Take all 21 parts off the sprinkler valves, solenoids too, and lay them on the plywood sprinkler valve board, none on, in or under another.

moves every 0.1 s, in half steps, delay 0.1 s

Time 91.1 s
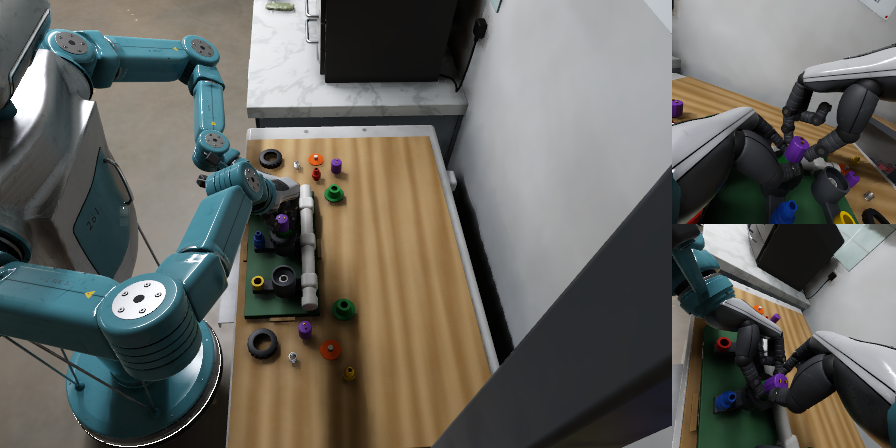C553 R485693394500600500566500575010t513528624i516562625m506545562e458628305 L485701395529542414405500468010t515472624i516438625m507455563e428676497

Rt500499500i500501500 Lt500501500i500499500
R500500500500506500500t500499500i500502500 Lt500502500i500499500
R500500500500538500500t500498500i500502500 L497496510t500502500i500499500
R500502500500574500500t500495500i500505500m500499502 L493492520t500505499i500496499m500500502
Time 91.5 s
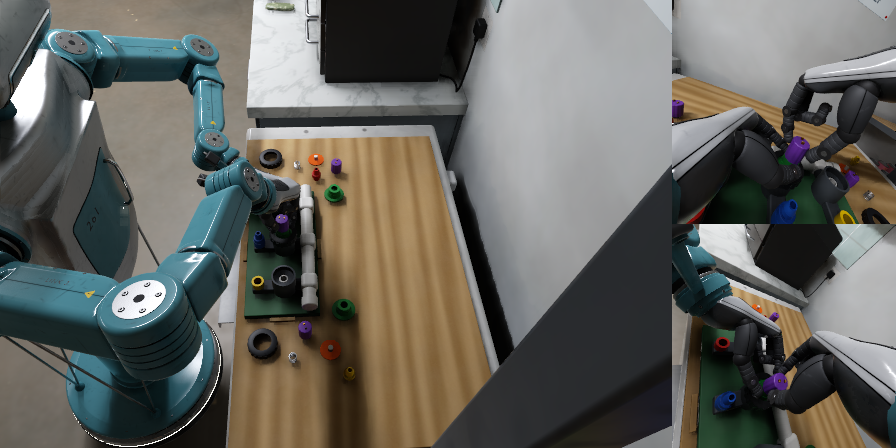C553 R485693393500600500570500571014t513526624i516565625m506545562e458627305 L485700395529542414405500468014t515474624i515435626m507455563e428676497

R500500502500592500500t501495500i499507500m500499506 L488484533t500507500i500491499m500500504
R500500500500596500500t501498500i499505500m500500507 L485478543502502498500t500505500i500492500m499500506
R500500500498596500500m500500506e508492587 L487478541512510497500m499500506
R500500500498594498500t501501500m500500506 L492482536522520493500i500499500m499500505e486440537
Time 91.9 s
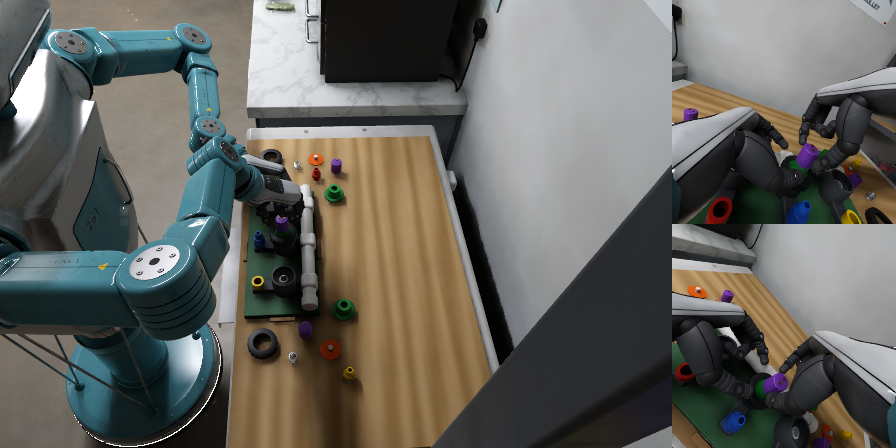C553 R485693393499600501599500513021t514521624i515571625m506544568e460627316 L482697403528544415405501470024t515480624i515427625m506455568e423672503

R500500500498594498500m500499504 L494484532527526492500t500499500m500501505
R498498500500596500500m500499503 L496484530527526492500m500500502
R496500500500596500500m500500502 L496486532526526494500m500500502
R498500500498594500500e496542568 L496486532528526494500m500500501
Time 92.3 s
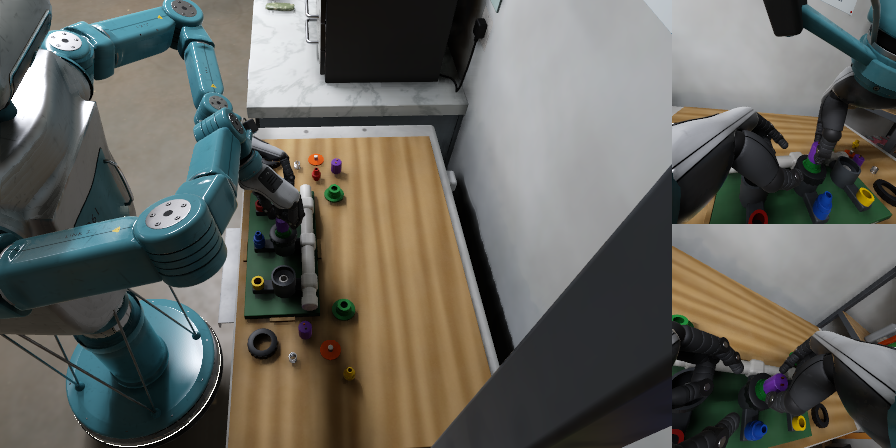C553 R485693393500600501584501445020t515522624i515572625m506543573e461627334 L480694410516558420401511488023t515480624i515427625m506456573e420660510

R498500502498594500500 L496488532528526494500
R496502500498588500500 L496490530529526492500
R484502495500554500500 L496490530527526492500
R472502494500518500500e500496500 L496488530526528494500
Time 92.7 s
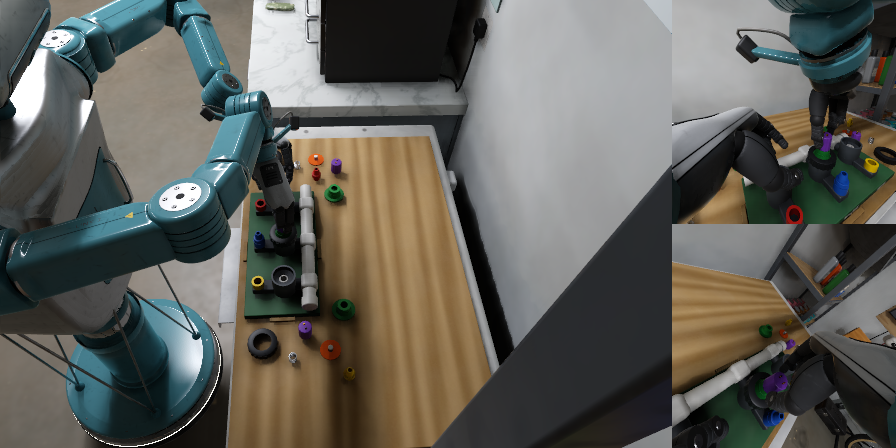C553 R485693393500600500533500406020t515522624i515572625m506543574e460635347 L479692417506573432402518510023t515479624i515427625m506456574e417646513

R471502510e495488510 L496488530528528494500
R480500533 L498490532529526492500
R494500530 L498490532529526492500e499418484
R505500512 L498492532529526492500e502416474
